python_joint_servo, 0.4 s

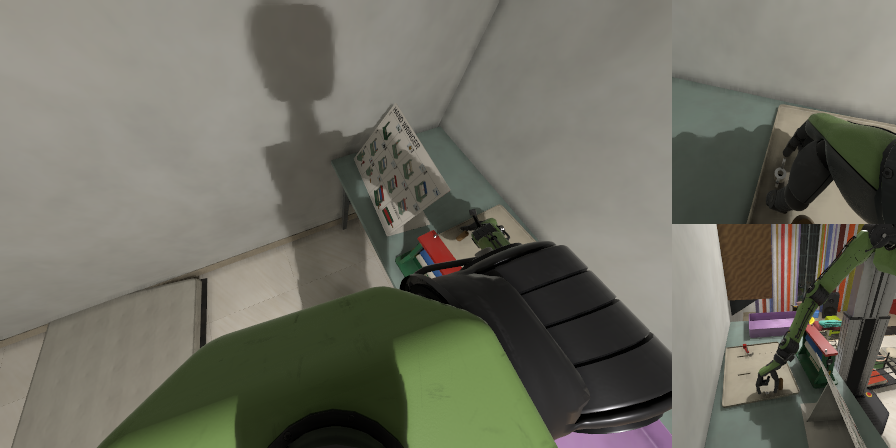R joints -7 41 45 -22 111, 318 -647 26, 41 -1 -91, -2 -100 0, 34, tips 15 13 124, 15 81 126, 6 43 74, -10 40 66. Torso joints 858. Base. Camera 109 -19 831, 42 -13 -90, -29 -96 0
arm.servo_j([-0.123, 0.724, 0.790, -0.378, 1.931])
arm.gripper.move(0.034)
arm.move_thumb(0.015, 0.013, 0.124)
arm.move_index(0.015, 0.081, 0.126)
arm.move_middle(0.006, 0.043, 0.074)
arm.move_ring(-0.010, 0.040, 0.066)
torso.move(0.858)
base.move(0.000, 0.000, 0.000)

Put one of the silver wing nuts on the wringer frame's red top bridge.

arm.servo_j([-0.107, 0.719, 0.766, -0.365, 1.919])
arm.gripper.move(0.038)
arm.move_thumb(0.015, 0.010, 0.125)
arm.move_index(0.015, 0.083, 0.126)
